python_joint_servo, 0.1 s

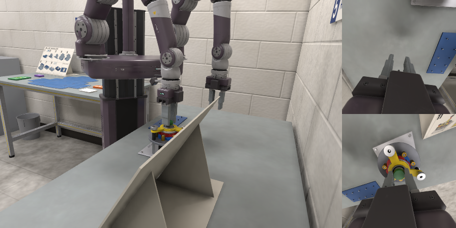R joints -33 27 44 89 -1 20 6, 365 10 124, 1 0 -100, 47 -88 0, 31. L joints 15 18 40 115 0 8 -75, 321 259 145, -1 0 -100, -87 -50 1, 31. Torso joints 803. Base. Camera 1067 -377 409, -83 47 -31, 48 88 4
right.servo_j([-0.582, 0.465, 0.763, 1.553, -0.015, 0.352, 0.106])
right.gripper.move(0.031)
left.servo_j([0.261, 0.306, 0.703, 2.004, 0.007, 0.133, -1.317])
left.gripper.move(0.031)
torso.move(0.803)
base.move(0.000, 0.000, 0.000)

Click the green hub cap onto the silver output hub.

right.servo_j([-0.582, 0.474, 0.765, 1.547, -0.016, 0.347, 0.106])
right.gripper.move(0.001)
left.servo_j([0.262, 0.308, 0.703, 2.003, 0.012, 0.134, -1.323])
left.gripper.move(0.068)
